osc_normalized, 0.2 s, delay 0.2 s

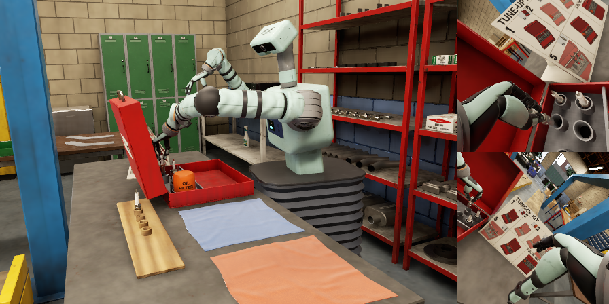R 348 -440 336, 0 0 -100, 100 0 0, 81, tips 13 -10 103, 18 89 104, 3 90 105. L 535 -109 116, -2 -5 -100, -89 45 0, 2, tips 13 -30 104, 18 -43 105, 3 -46 105. Base. Camera 518 1314 448, -17 -96 -22, -98 18 -3

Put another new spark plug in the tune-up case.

[0.000, 0.000, 0.000, 0.000, 0.000, 0.000, -1.00, 0.000, 0.000, 0.000, 0.000, 0.000, 0.000, 0.000, 0.000, 0.000, -0.013, -0.017, -0.027, -0.005, -0.008, 0.000, 1.00, 0.000, 0.000, 0.000, 0.000, 0.000, 0.000, 0.000, 0.000, 0.000, 0.000, 0.000, 0.000]
